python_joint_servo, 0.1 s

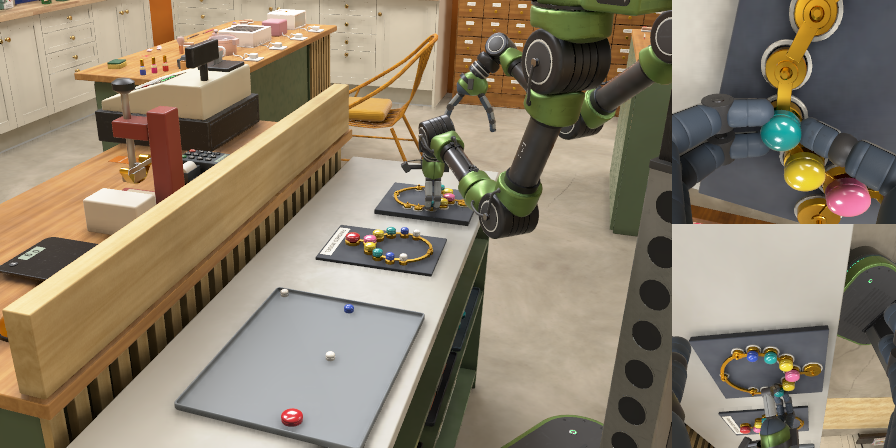R joints 9 42 77 35 -93 153, 700 -231 992, -14 22 -97, -84 -54 0, 126, tips 0 -75 146, 12 74 147, -12 74 147. L joints -17 14 97 15 -78 156, 563 49 843, -5 5 -100, 74 -67 -7, 14, tips 0 16 129, 12 -15 129, -12 -15 130. Torso joints 595. Base. Camera -711 1380 1608, 72 -57 -41, -62 -79 0
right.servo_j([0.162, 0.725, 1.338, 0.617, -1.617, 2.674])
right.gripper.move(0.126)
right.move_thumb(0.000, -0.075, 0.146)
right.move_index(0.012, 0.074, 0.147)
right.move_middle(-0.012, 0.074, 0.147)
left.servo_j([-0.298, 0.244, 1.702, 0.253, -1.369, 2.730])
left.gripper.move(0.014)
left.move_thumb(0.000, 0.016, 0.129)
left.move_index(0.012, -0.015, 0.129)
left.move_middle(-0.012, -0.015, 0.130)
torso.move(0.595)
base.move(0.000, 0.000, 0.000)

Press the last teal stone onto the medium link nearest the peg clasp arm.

left.servo_j([-0.298, 0.246, 1.704, 0.253, -1.374, 2.731])
left.gripper.move(0.000)
left.move_thumb(0.000, 0.011, 0.127)
left.move_index(0.012, -0.011, 0.128)
left.move_middle(-0.012, -0.009, 0.127)
